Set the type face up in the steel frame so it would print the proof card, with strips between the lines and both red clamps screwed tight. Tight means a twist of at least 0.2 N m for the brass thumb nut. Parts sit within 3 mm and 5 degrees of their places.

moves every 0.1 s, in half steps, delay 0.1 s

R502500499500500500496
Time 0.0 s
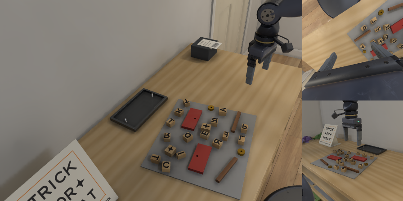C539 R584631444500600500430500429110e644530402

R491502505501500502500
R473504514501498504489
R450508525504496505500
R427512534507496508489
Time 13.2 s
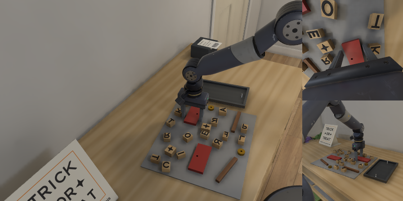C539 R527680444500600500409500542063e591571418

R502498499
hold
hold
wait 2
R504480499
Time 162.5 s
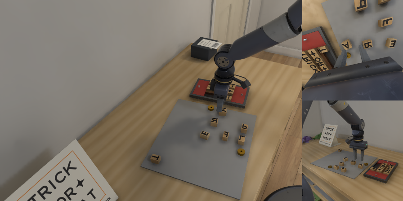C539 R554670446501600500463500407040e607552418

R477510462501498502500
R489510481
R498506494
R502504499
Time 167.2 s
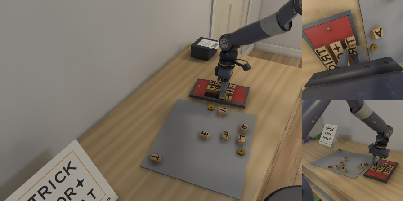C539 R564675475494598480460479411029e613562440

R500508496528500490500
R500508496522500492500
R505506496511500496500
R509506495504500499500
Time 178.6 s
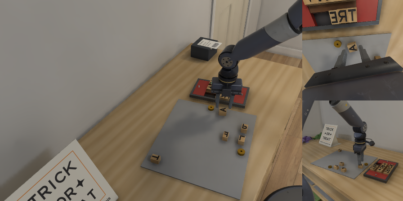C539 R560673451500600500598500480040e609552421

R502520499
R502514499
R500506500500500500500
hold
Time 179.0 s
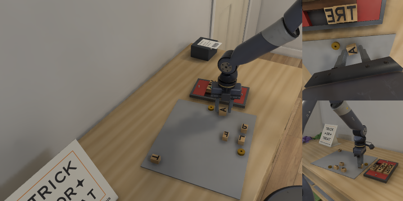C539 R560678451500600500598500480040e607555423

hold
R503498501500500500480
hold
hold
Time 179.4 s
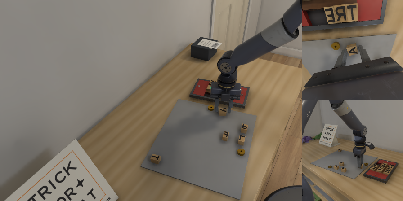C539 R560678451500600500598500480032e606555423

hold
hold
hold
R502480499
R502462499500504500500
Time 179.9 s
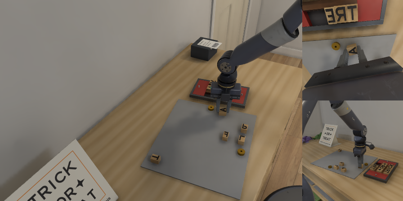C539 R560678451500600500598500480029e607554422

R501450508498518501500
R498452518496534501500
R495470527494550502500
R494490534492562501500
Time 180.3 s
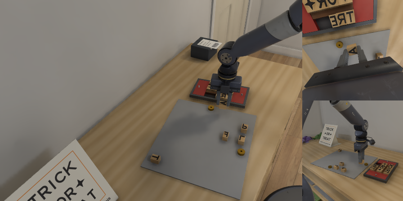C539 R559669453499600499594500466029e611551422

R495498538489568500500
R494498536491568499500
R494500536491568499500
R494500536491570499500
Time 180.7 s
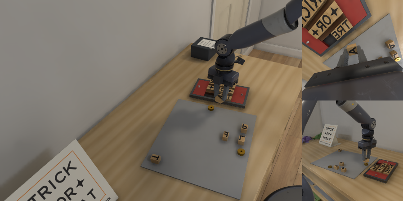C539 R557668462497600492561496421029e611555429

R494498536490568497500
R494498536490568495500
R494500536490566495500
R494500536489568493500
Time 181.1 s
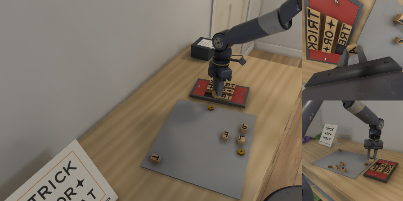C539 R556668469495599487520489403029e610558433

R495500532489562493500
R496500529490556495500
R497506520492542496500
R499512513497526497500
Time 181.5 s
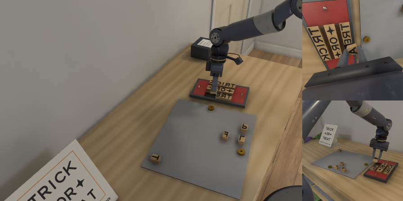C539 R554668477492598482468480407029e610564440

R500510506499512498500
R501504502
R502500499500500500500
hold
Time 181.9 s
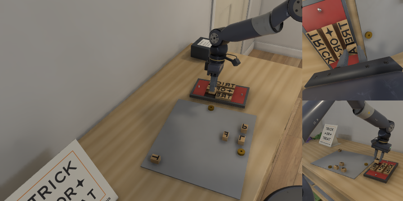C539 R554670479491598481460480411029e609566440

hold
R503506501
R503514501499500498500
R502520499
R502518499
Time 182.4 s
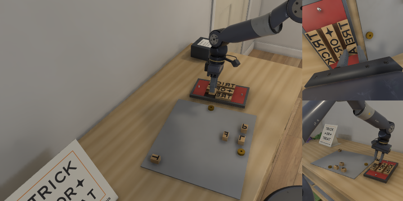C539 R554672479492598481460479411029e609567441

R503510501
R503504503
R504500505
R504500505502500499500
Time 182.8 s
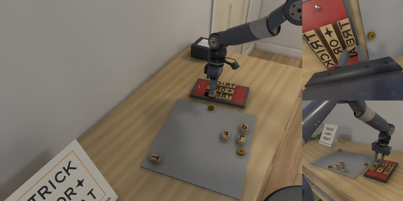C539 R554675479493598481460480411029e608569442

R502502499511500496500
R501506497524500489500
R500508496526500488500
R500510496522500492500
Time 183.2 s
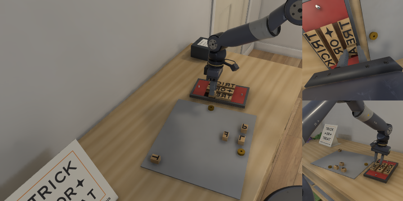C539 R554676479496599489459489409029e607568440

R505508496513498495500
R509504495
R507500495500500500500
R504498499
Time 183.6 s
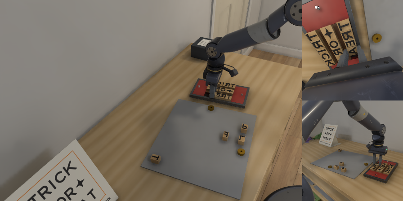C539 R554678479501600500460500408029e605566436

hold
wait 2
R502500499500500500514
R502500499500500500506
hold
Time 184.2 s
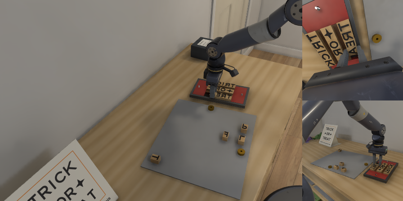C539 R555678479501600500460500409035e605566436

hold
R502486499
R501468497
R489458483500510500500
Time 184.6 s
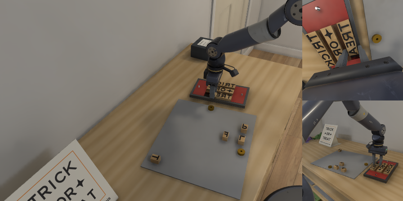C539 R555676478501600500460500409035e606564436

R467464457500524500500
R450476433500534500504
R440488420501542502500
R436496415501544502500
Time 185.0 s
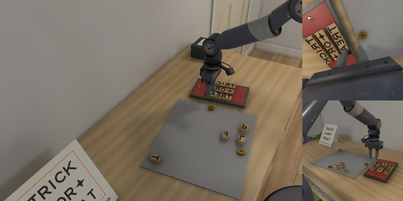C539 R548670470501600500446500416039e604562430

R436498415499544503500
R436498415499546503500
R436498415499546503500
R436498413499546503503
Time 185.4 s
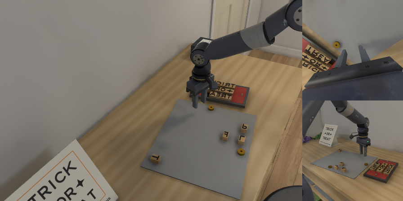C539 R533669451499600500420500439039e597563420

R437500417498544501500
R436498415499544503496
R437498417501544502500
R438496419499544503500
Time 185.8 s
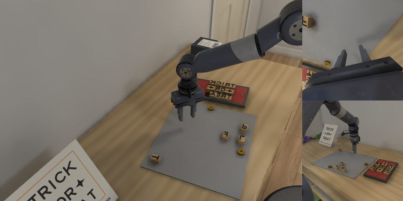C539 R519670432499600500405499470038e590568411

R437498417499546503500
R440498418499546503500
R439498416499544503500
R440500418499544503505
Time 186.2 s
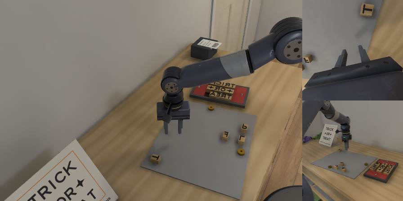C539 R503669411498600500400498509038e581580399

R440502420498542501500
R452506435498534501500
R470512460499522503500
R484512480499512503505
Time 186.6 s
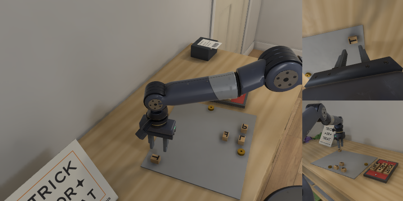C539 R491670397498600501406498534038e575592393

R493506494499504503497
hold
hold
hold
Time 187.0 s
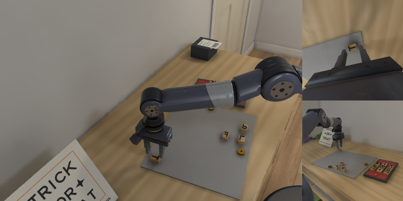C539 R489672394496600500408497539040e574597391

hold
hold
R504510500
R504522500
R503524501500498500500
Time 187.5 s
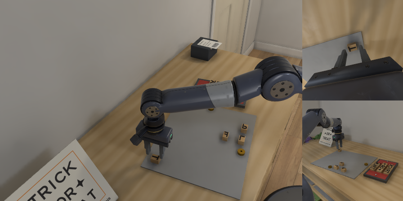C539 R489674394496600500408497539040e574597391

R503520501
R503512501
R503504501
hold
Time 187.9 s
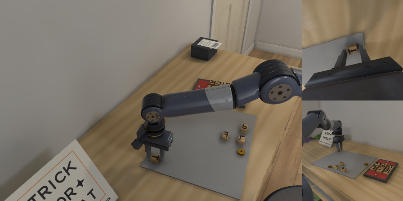C539 R489678394496600500408497538040e574599391

hold
R502498499500500500480
hold
hold
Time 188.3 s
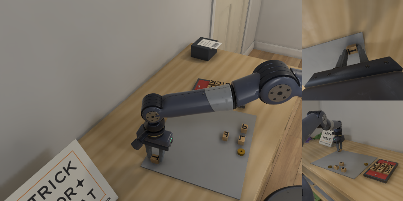C539 R489678394497600500408497538030e573600392

hold
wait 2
R504476500
R506456504500498500500
R520448525498488501500
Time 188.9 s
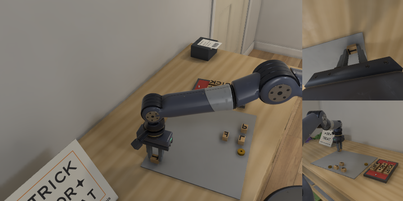C539 R489677394497600500408497538029e574599391

R535456549498476501500
R547470570496466501500
R559490583496458501500
R563498590497454503500
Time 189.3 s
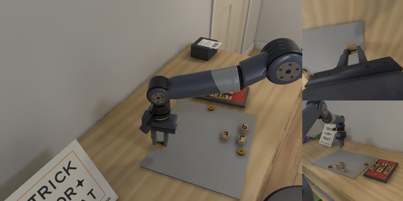C539 R495668404496600498403497522029e578584397

R563496590497454503500
R561496588497454503500
R561498590497454503500
R563496588497454503500
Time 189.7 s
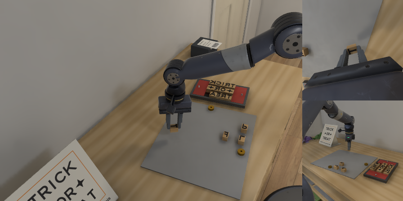C539 R508668424495600493401494488029e586573408

R563496588498454505500
R563496588498454505500
R560496586498456505500
R561498590496454506500
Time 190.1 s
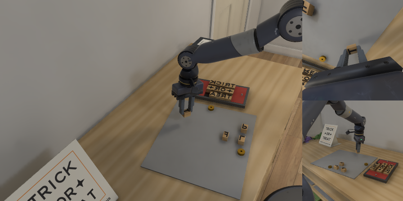C539 R522668443494599489411490455029e593568419

R565500593496454508500
R563500590498456507500
R563498588498454507500
R559498585499456509500
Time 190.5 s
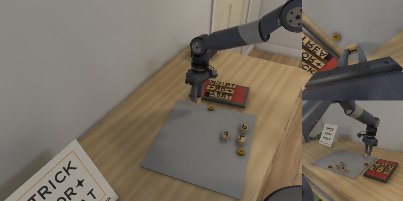C539 R537668466493598484436483425029e601568434

R555502578499460509500
R539508554498472505500
R525514533499482503500
R512510515
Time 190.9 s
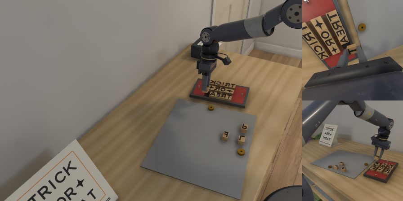C539 R547669480493598480458479412029e606571442

R504504505
hold
R502500499
hold
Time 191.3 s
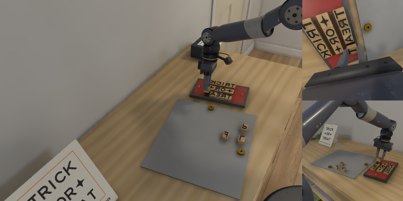C539 R547670482493598480460479411029e606572442

hold
R501504497
R501510497
R502514499
R502510499
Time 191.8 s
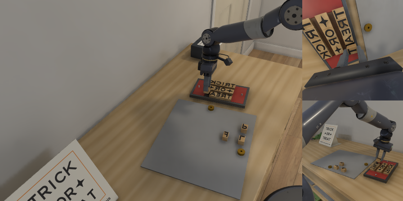C539 R547672482493598480460479411029e605572443

R507506497
R511502496
R507504497
R504510499
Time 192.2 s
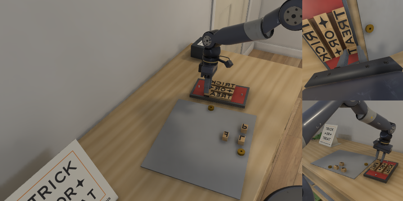C539 R548674481493598481460479411029e605572443

R504510500
R505504502
R506500504
R506500504501500497500
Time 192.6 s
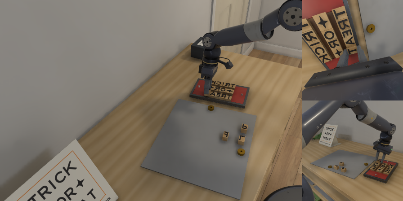C539 R548675481493598481460479411029e605573443

R504502500512498493500
R503506497524498489500
R503510497526500488500
R503512497522500490500
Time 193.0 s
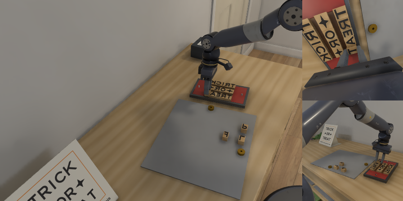C539 R548676482497599489460489409029e604572441

R501510497512500493500
R502506499
hold
R502500499
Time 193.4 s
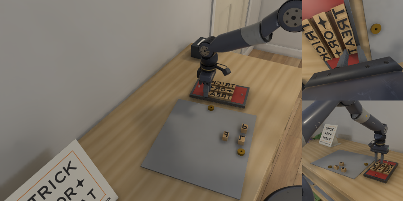C539 R548678481501600499459500409029e602572438

hold
hold
R502500499500500500514
R502500499500500500506
hold
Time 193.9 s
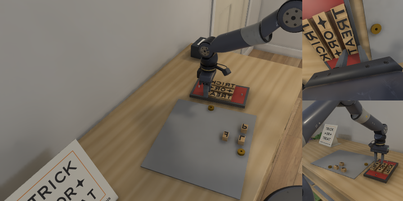C539 R548678481502600499459500409037e602572438

hold
R502486499
R502466499
R503458480501484502500
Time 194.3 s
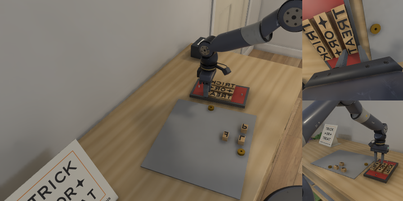C539 R548676481502600499459500409035e602571438

R505462449501460502500
R506474425501444502500
R505490415501436502500
R506502425500444500500
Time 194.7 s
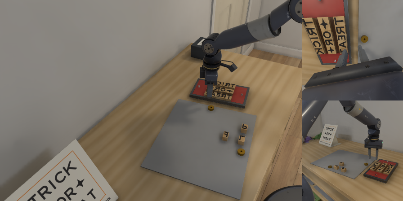C539 R549670469500600500490500401035e604562431

R505512449500462500500
R505514473500480500500
R502508489500492500500
hold
